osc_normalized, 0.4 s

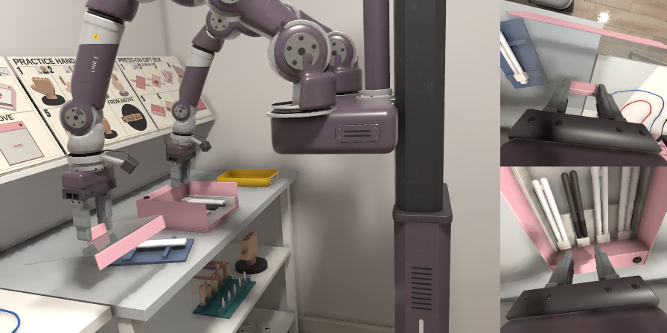R 543 -141 106, 19 0 -98, 1 100 0, 40. L 450 342 143, 6 0 -100, 0 100 0, 49. Base. Camera -149 983 425, 37 -90 -22, -93 -36 -8

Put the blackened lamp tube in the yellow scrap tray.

[0.027, -0.006, -0.216, 0.006, 0.002, 0.000, 0.14, 0.000, 0.000, 0.000, 0.000, 0.000, 0.000, 0.16, 0.000, 0.000, 0.000]
